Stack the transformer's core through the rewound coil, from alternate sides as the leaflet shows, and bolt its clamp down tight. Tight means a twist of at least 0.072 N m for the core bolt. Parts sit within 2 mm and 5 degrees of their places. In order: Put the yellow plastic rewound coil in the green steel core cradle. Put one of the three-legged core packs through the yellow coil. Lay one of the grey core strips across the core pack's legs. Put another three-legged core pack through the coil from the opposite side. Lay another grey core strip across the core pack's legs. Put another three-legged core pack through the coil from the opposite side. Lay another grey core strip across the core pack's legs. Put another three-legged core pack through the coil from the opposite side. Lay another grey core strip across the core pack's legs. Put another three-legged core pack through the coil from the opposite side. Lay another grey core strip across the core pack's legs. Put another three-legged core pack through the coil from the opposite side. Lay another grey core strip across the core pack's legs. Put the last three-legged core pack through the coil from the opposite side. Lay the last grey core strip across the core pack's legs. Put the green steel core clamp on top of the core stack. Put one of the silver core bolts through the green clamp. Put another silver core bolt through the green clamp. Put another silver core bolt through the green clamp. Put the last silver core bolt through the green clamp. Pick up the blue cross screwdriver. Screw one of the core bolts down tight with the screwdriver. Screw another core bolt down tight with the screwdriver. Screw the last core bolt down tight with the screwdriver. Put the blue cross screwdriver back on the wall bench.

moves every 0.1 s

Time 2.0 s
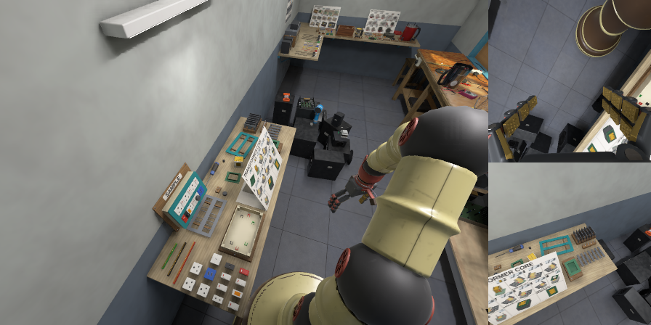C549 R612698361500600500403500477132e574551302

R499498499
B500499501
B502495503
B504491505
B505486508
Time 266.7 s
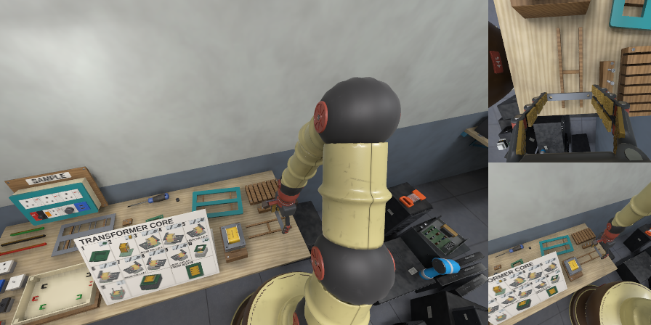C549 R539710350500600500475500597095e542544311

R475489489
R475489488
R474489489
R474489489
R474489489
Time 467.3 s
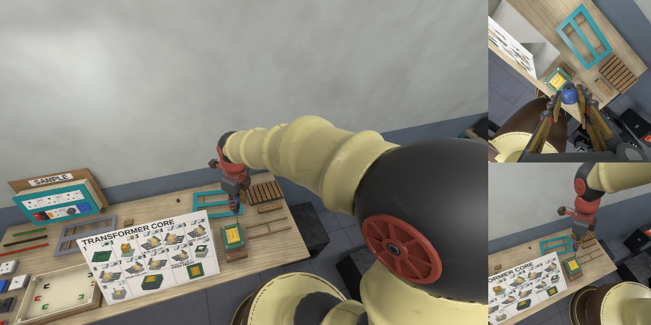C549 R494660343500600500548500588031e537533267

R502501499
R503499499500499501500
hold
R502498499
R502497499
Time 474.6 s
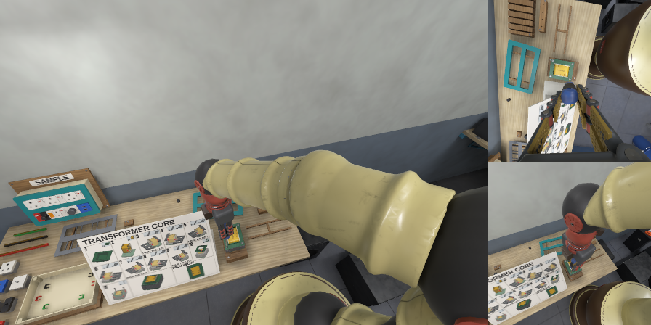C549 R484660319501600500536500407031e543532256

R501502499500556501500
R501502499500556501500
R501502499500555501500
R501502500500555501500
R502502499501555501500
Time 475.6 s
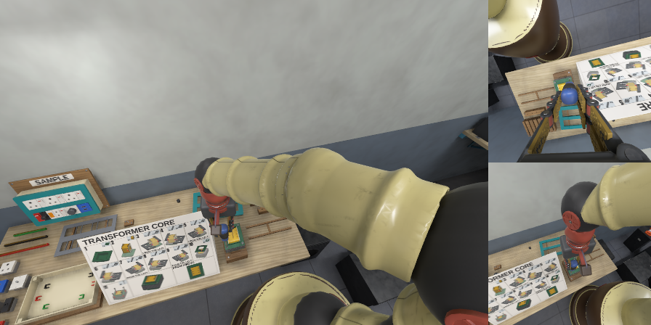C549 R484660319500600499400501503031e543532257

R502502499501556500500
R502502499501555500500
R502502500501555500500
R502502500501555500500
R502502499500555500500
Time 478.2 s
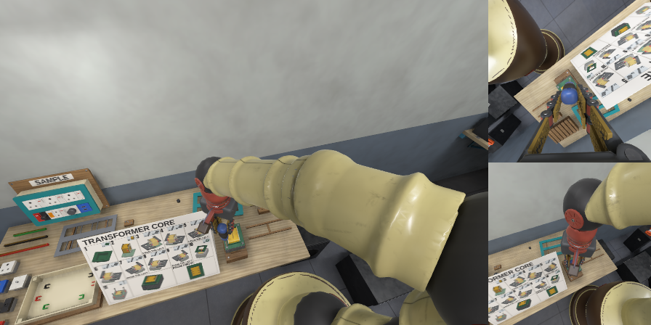C549 R484658319500600500403500523031e544532255

R501499500500445500500
R501498499500446500500
R501498499500446500500
R502498499500445500500
R502498499500445500500
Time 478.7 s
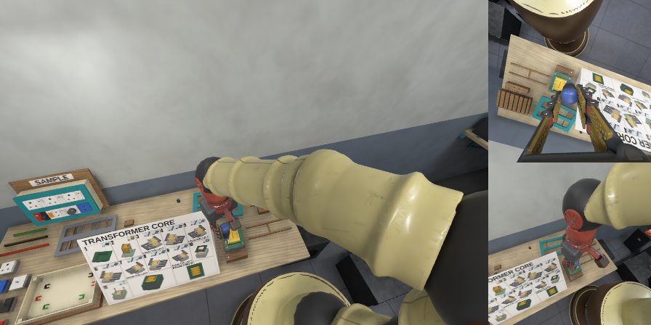C549 R484658319500600500427500432031e544532255

R501498499500446500500
R501499499500446500500
R501499500500445500500
R502499499500445500500
R501498499500446500500
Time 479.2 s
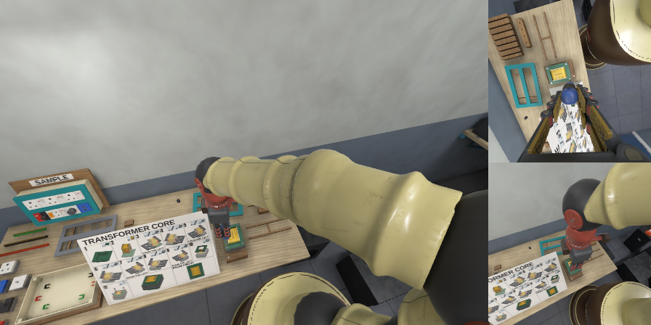C549 R484658319500600500516500401031e544532255

R501498499500446500500
R501498499500445500500
R501498499500449500500
R501501499500467501500
R501504499
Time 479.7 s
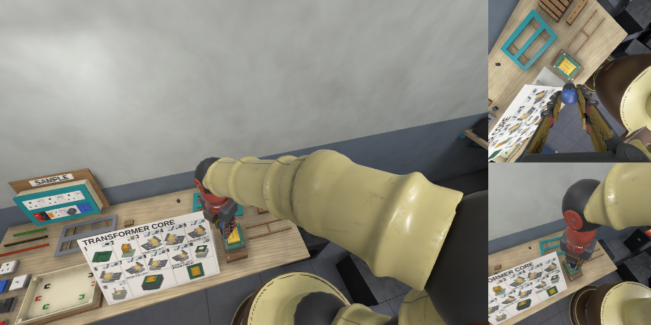C549 R484659319500600500586500448031e544532255

R502505499
R501506499501504500500
R501506499501522500500
R501506499500542500500
R501505499500553500500
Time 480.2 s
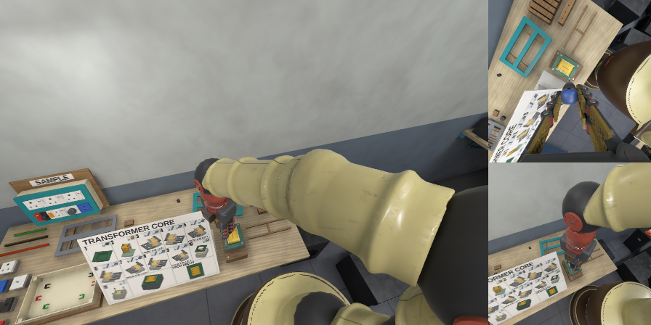C549 R483659320501600500568500427031e543532257

R502505499500555500500
R502505499501555501500
R503505499501556501500
R503505499501556501500
R502505499500556500500
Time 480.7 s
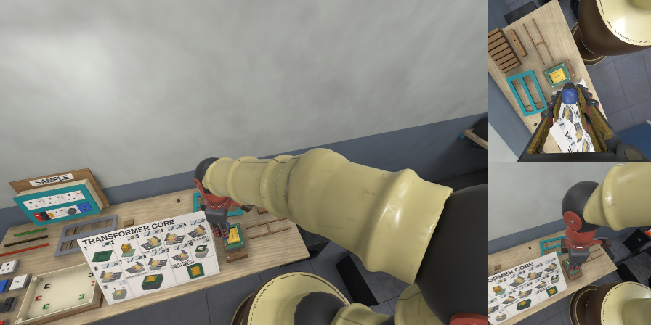C549 R483659320500600500478500403031e543532257

R502505499500556500500
R502505498500556500500
R503505498501556500500
R503505498501555500500
R503505498500555500500
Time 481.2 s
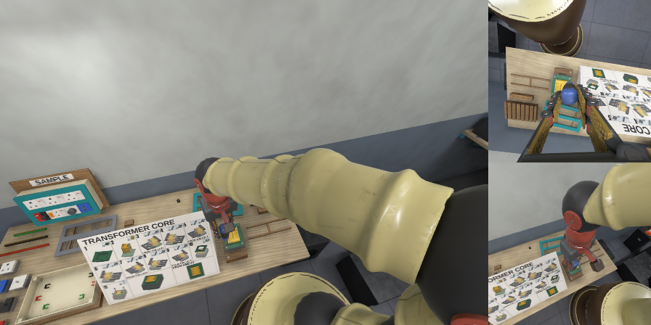C549 R483659319500600500410500456031e543532257

R502505499500556500500
R502505499500556500500
R502505498500556500500
R503505498500556500500
R503505498500556500500
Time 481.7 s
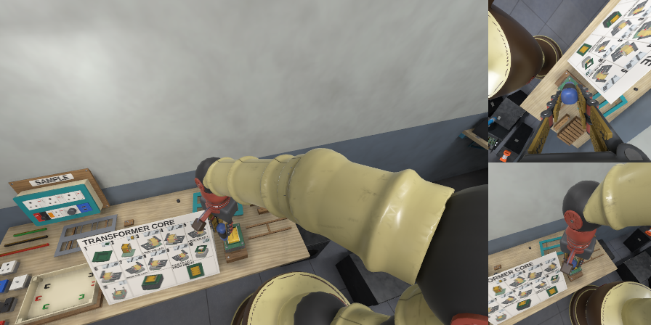C549 R483659320500600500418500558031e543532256

R502505499500556500500
R502505499500556500500
R502505498500555500500
R502505498500555500500
R502505498500556500500
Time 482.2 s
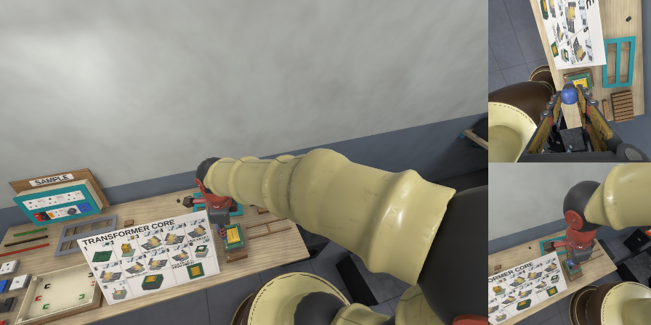C549 R483659320500600500502500600031e543532256

R502505499500553500500
R502504498500534500500
R502504498500514500500
hold
hold
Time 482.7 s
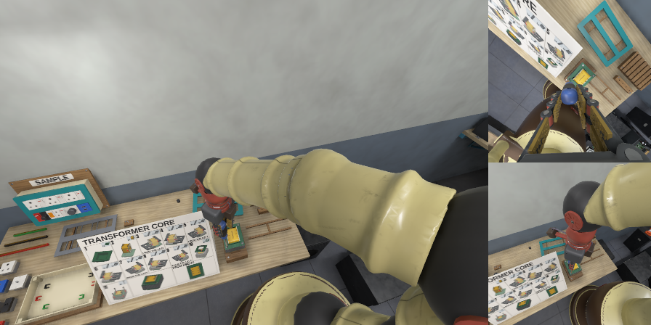C549 R483659320500600500550500587031e543532256

R503502498
R503499499
R503496498
R502494498500497500500
R501494499500478500500
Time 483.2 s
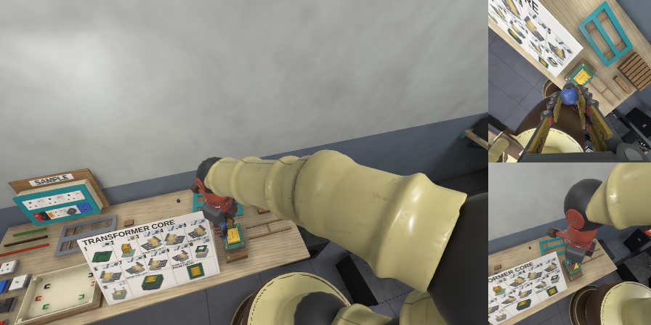C549 R484658319500600500546500589031e544532255

R501497499500458500500
R501498500500448500500
R501498500500446500500
R501498499500446500500
R502498499500446500500
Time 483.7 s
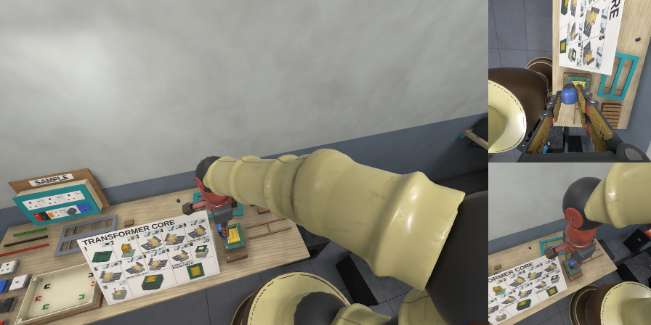C549 R484658319500600500456500590031e544532255

R502498499500446500500
R501499499500445501500
R501499499500445500500
R502499499500446500500
R501498500500446500500
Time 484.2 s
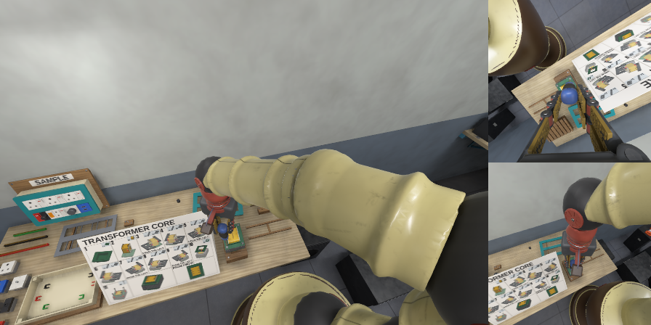C549 R484658319500600500401500513031e544532255

R501498499500446500500
R501498499500445500500
R502498499500445500500
R502498499500445500500
R502498500500446500500
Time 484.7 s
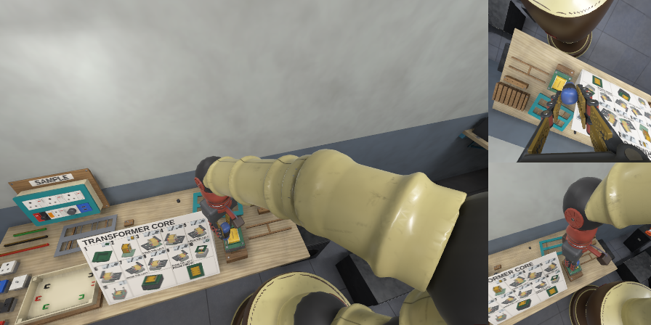C549 R484658319500600500434500425031e544532255

R501499500500446500500
R501499499500446500500
R501499499500445500500
R501498499500445500500
R501498499500445500500
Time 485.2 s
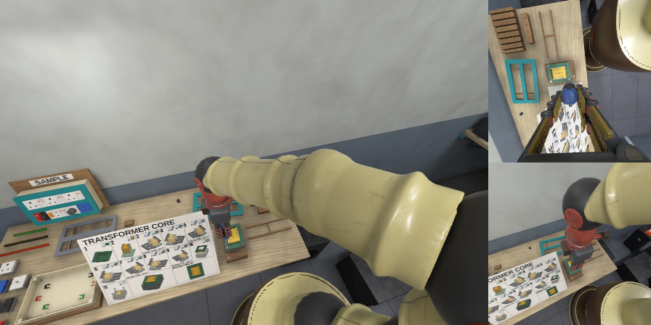C549 R484658319501600500526500403031e544532255

R501498499500446500500
R501498499500446500500
R501498499500449501500
R501498499500467501500
R502499499500487500500
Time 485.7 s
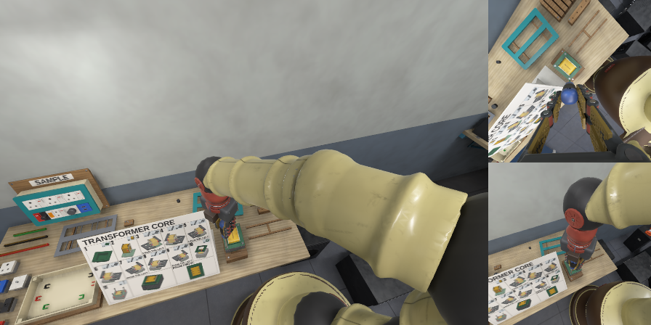C549 R484658319500600500586500449031e544532255

hold
hold
R501498502
R502498503
R502500502
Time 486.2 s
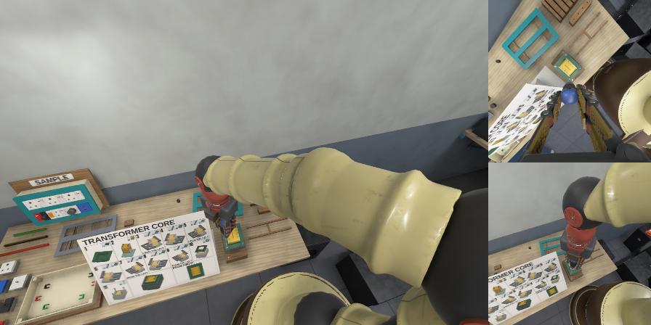C549 R484658320501600500586499450031e544532256

R502502500
R501503499
R501503499
R501503499
R501502499
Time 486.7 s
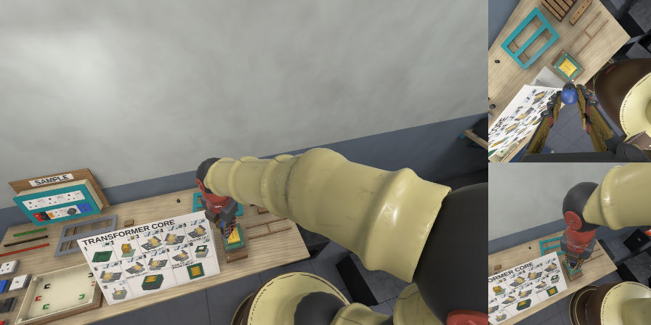C549 R484660320501600500586499450031e543532257

hold
hold
R501502498
hold
R501502497
R500502497500499501500
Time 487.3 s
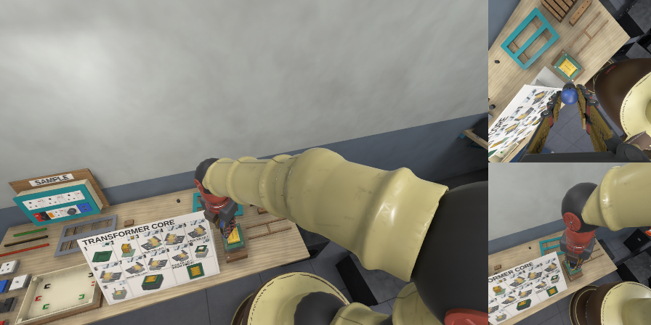C549 R484660320501600500586499450031e542532257

R500502496
R500502496
R500502496
hold
R500503496
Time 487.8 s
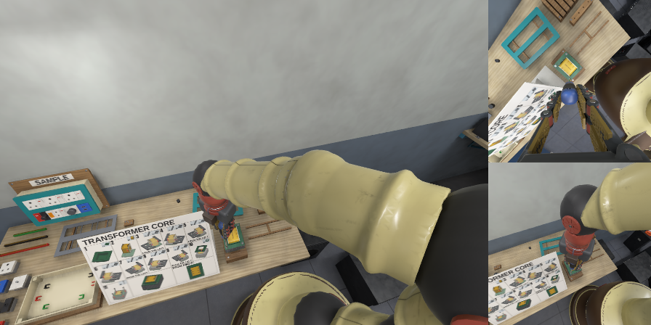C549 R483660319501600501587499450031e543532257

hold
hold
hold
R502503499
R503503500
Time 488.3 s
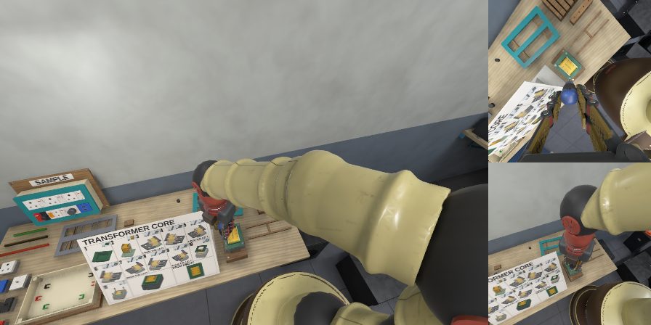C549 R483660319501600501587500450031e543532257

R503503501
R503503501500504501500
R503503500501522500500
R502503499501542500500
R502503499501553500500
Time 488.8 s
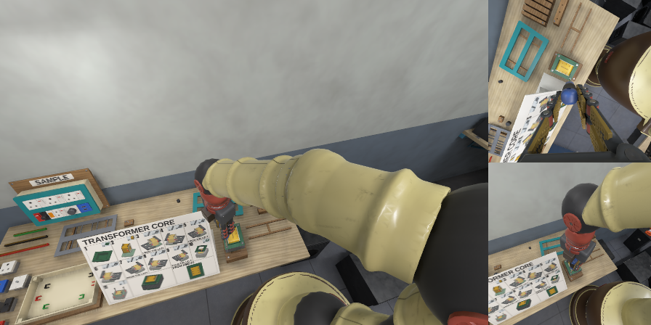C549 R483660320500600500561500421031e543532257

R502502499500555500500
R502502499500555500500
R502502499500555500500
R502502498500555500500
R502502498500555500500
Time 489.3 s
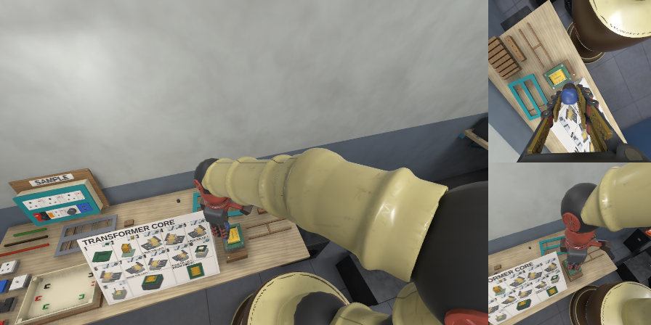C549 R483660320501600500468500405031e542532257

R502502498500555500500
R502502498500555501500
R501502498500555501500
R501502498500555501500
R501502499500555501500
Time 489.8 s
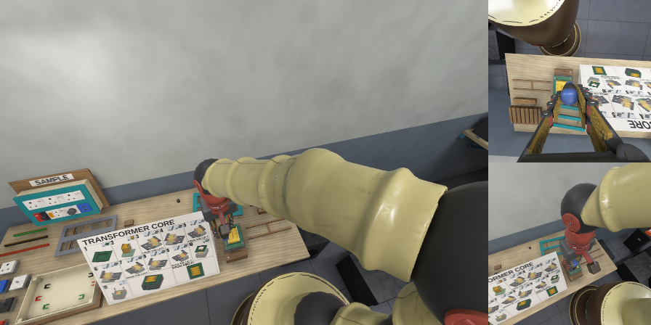C549 R483660319501600500404501474031e542532257

R501502499500555501500
R501502499500555501500
R501502498501555501500
R501502498501555501500
R502502499501555501500
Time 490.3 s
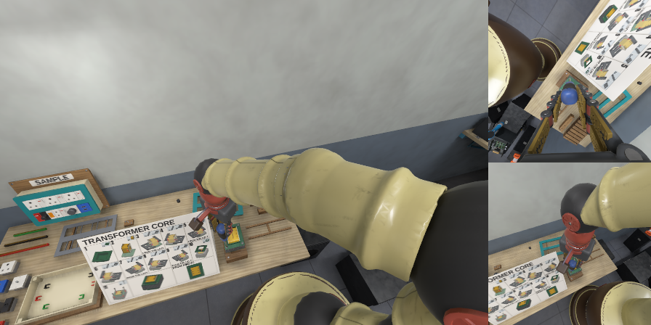C549 R483660319501600500424501565031e542532257

R501502499500556501500
R501502499501556501500
R501502499501555501500
R501502499501555501500
R501502499501555501500
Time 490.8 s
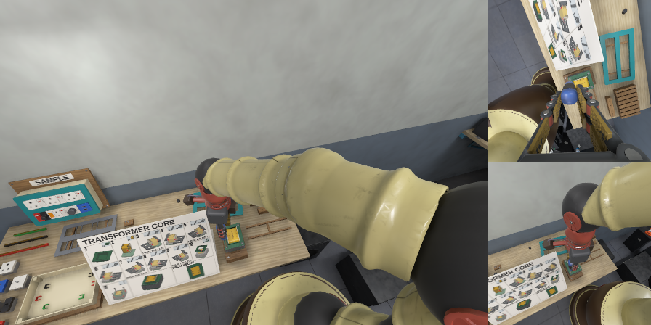C549 R483660320500600499513501599031e542532257

R501502499501551500500
R502502499501533500500
R502502499501514500500
hold
hold
R502497499
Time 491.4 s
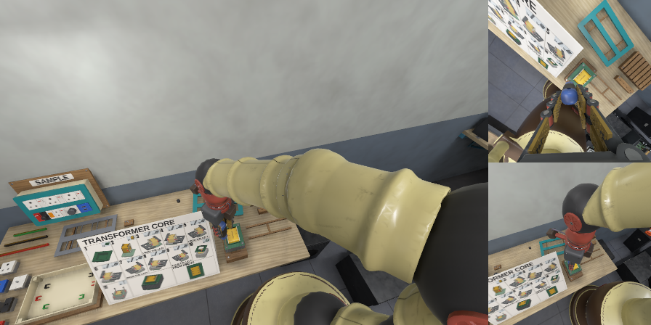C549 R483660320500600500550500587031e543532257

R502493500500496500500
R501492500500478500500
R501495499500458500500
R501497498500448500500
R502498499500446500500
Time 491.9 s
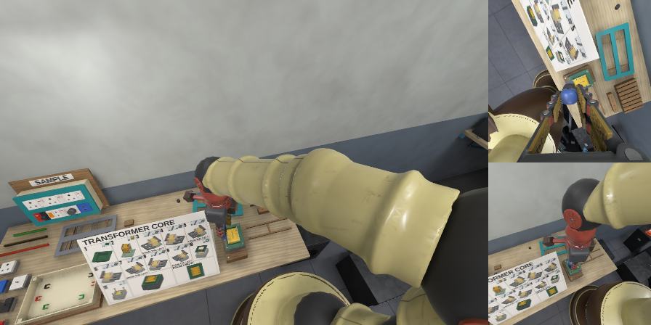C549 R483658319500600500503500600031e544532256

R502498499500446501500
R501499499500446501500
R501499499500446500500
R501499499500446500500
R501498499500445500500
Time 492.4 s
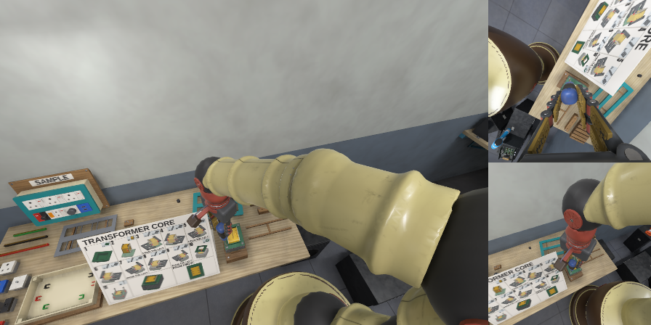C549 R483658319500600500419500559031e544532256

R501498499500445500500
R502498499500446500500
R502498499500446500500
R502498499500445500500
R501498499500445500500
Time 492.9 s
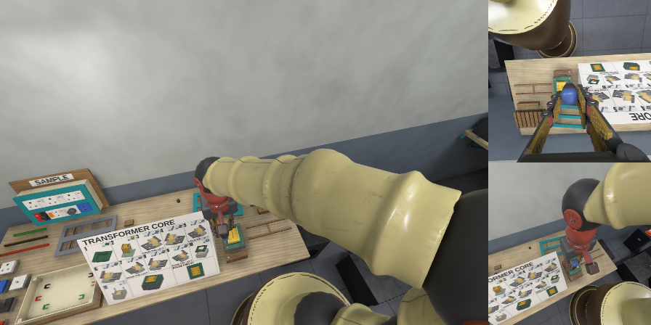C549 R484658319500600500406500465031e544532256

R501498499500446500500
R501498500500446500500
R501498500500445500500
R501498499500445500500
R501498499500446500500
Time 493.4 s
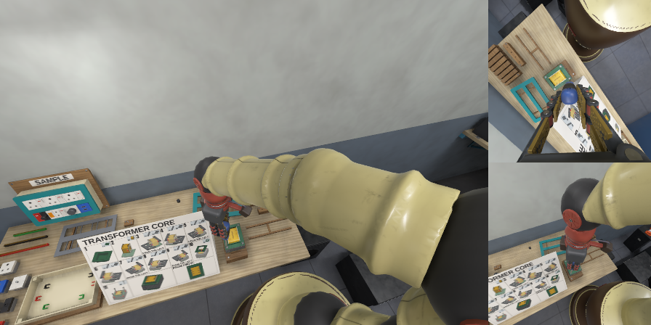C549 R484658319501600500477500403031e544532256

R502499499500446500500
R502499499500445500500
R502499499500445500500
R501498499500446501500
R501498499500449501500
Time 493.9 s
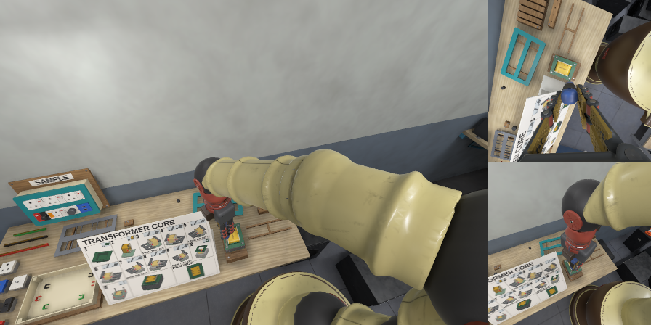C549 R484658319500600500568500427031e544532255

R501498499500467500500
hold
R501499500500498500500
hold
hold
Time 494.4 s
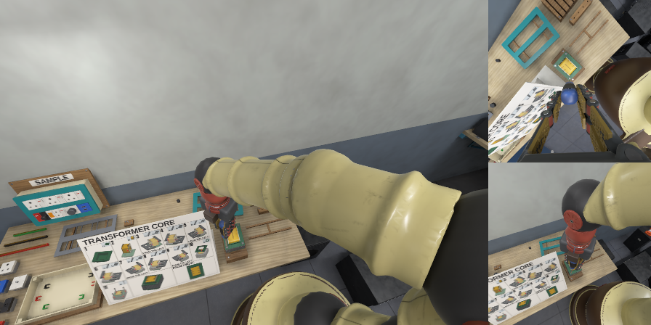C549 R484658319500600500587500450031e544532255

hold
R501499500
R501502500
R502504500
R502504500
R502503499
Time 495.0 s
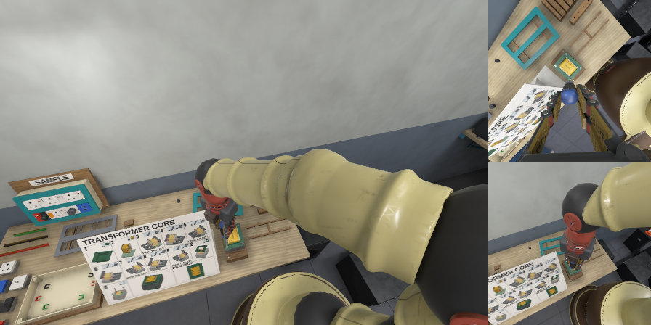C549 R484660320500600500587500450031e543532256

R501502498
R501503498500503500500
R501503498500521500500
R501503499500542501500
R501503498500553501500
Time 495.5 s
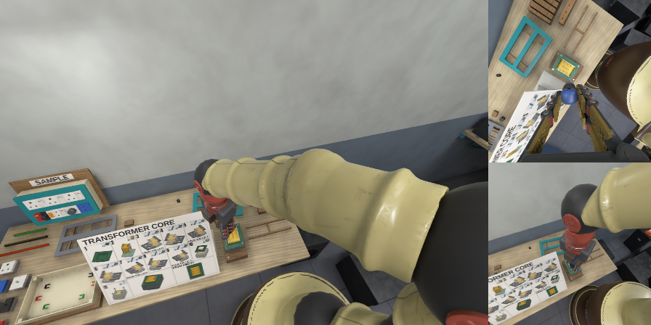C549 R483660320501600500568500427031e542532257

R501503498500555501500
R501502498500555501500
R501502499500555501500
R502502499500555501500
R502502498500555501500
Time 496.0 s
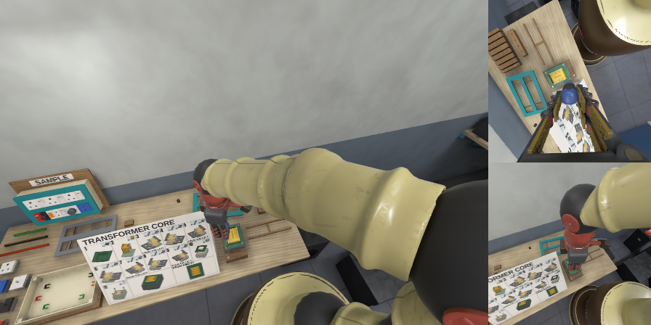C549 R483660320501600500478500402031e542532257

R502502498500555501500
R501502498500555501500
R501503499500556501500
R501503499500556501500
R502503499500555501500
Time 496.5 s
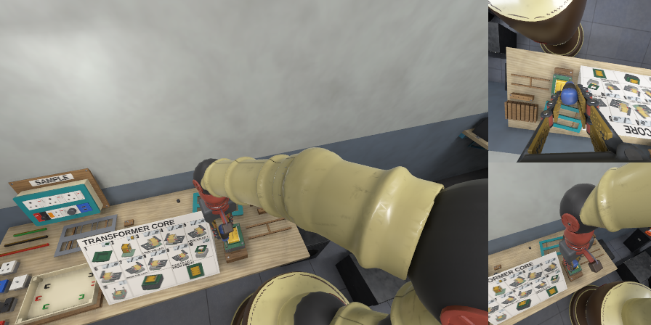C549 R483660319501600500406501465031e542532257

R502503499500555501500
R501503499501555501500
R501502498501555501500
R501503498501555501500
R502503499501555501500
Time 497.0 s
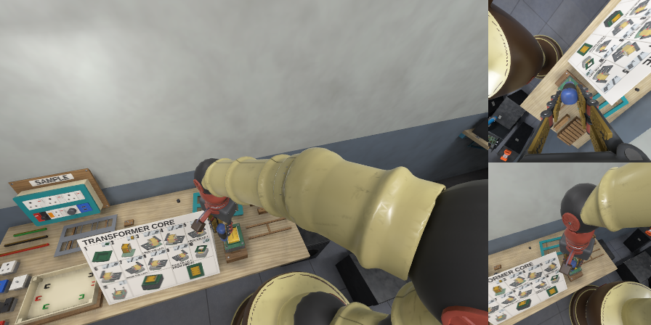C549 R483660319501600499413501549031e542532257

R501503499501555501500
R501502499501556501500
R501502499501556501500
R502502499501555501500
R502502499501555501500
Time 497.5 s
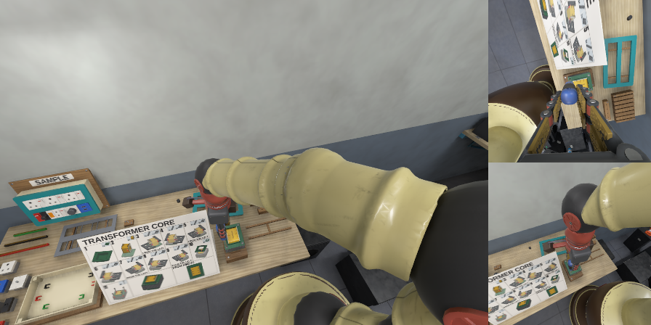C549 R483660320500600500503500600031e542532257

R501502499501552500500
R501502499500534500500
hold
hold
hold
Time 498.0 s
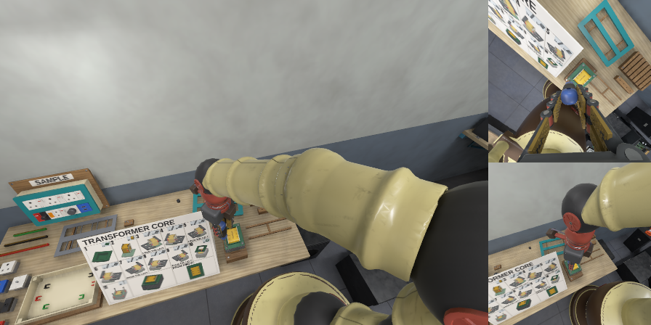C549 R483660320500600500550500587031e542532257

R502497498
R502493498501497501500
R501492498500479500500
R502495498500458500500
R501498499500447500500
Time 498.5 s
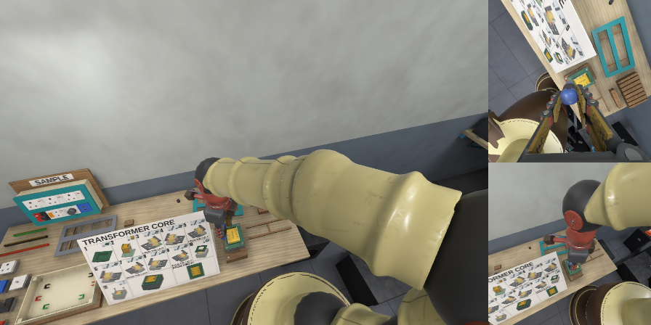C549 R483659319500600500512500599031e544532256

R501498500500446500500
R501498500500446500500
R502499499500446500500
R502498499500446500500
R502498499500446500500
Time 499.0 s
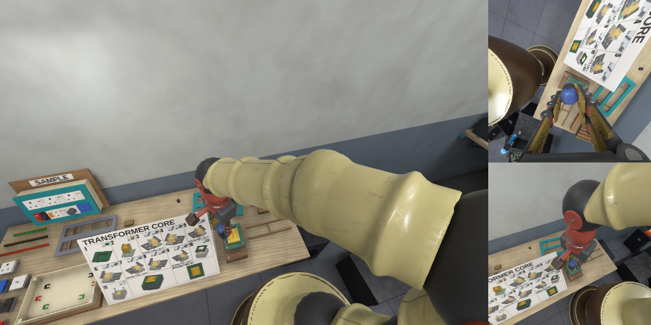C549 R483658319500600500425500566031e544532255

R501498499500445500500
R501498499500445500500
R501498500500446500500
R502498500500446500500
R502499499500445500500
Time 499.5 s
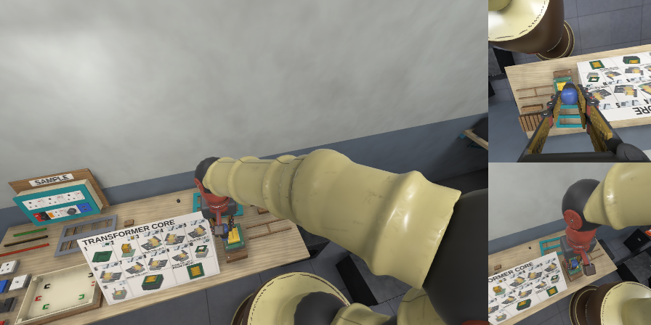C549 R484658319500600500401500484031e544532256

R501499499500445500500
R501499499500446500500
R501498500500446500500
R501498499500445500500
R501498499500445500500
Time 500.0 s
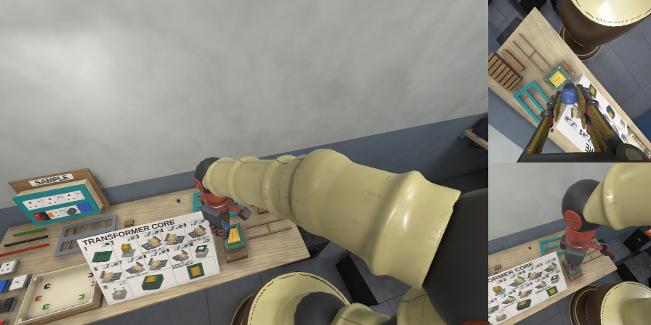C549 R484659319500600500468500405031e544532256

R501499499500446500500
R501498500500446500500
R501498500500445500500
R501498500500445500500
R501499499500446500500
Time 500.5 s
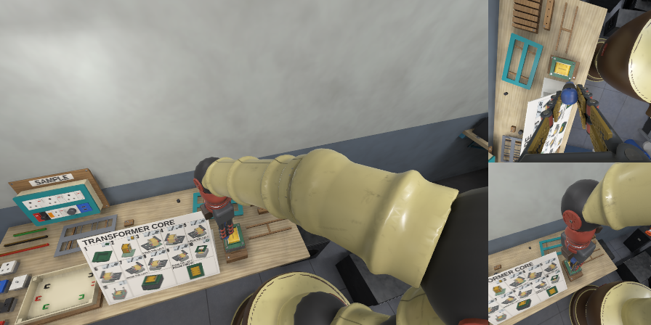C549 R484659319501600500561500421031e544532256

R501499499500449500500
R501499499500467501500
hold
R502498499500498500500
hold
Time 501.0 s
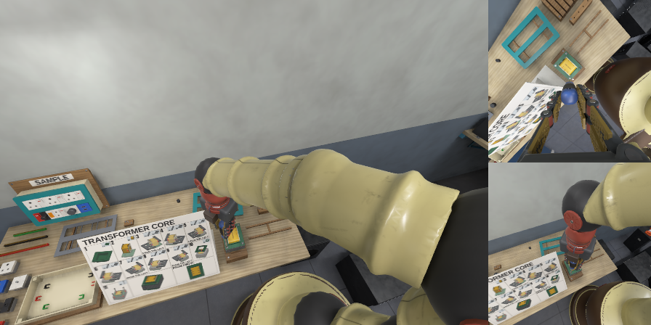C549 R484659319500600500587500450031e544532256

R501498499
hold
R502498500
R502499501
R502501500
R502503499
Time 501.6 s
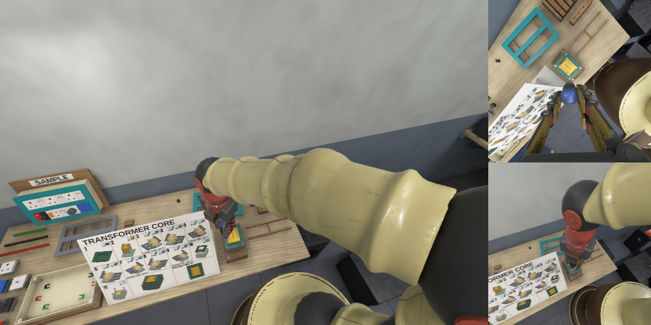C549 R484659320500600500587499450031e543532256

R502504499
R501503499
R501502498
R501503498500503500500
R501503498500521500500
